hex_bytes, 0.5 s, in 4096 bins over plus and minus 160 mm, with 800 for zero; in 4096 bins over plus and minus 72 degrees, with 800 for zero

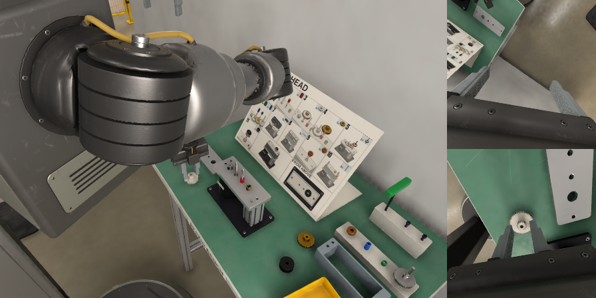R -104 702 649, 0 100 0, 89 0 46, 30. L -178 298 928, 0 100 0, -83 0 55, 110. Base. Camera 1554, 0 68 73, 100 0 0

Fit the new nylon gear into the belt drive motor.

80B801872800800825BA5800800800800800800000800800800
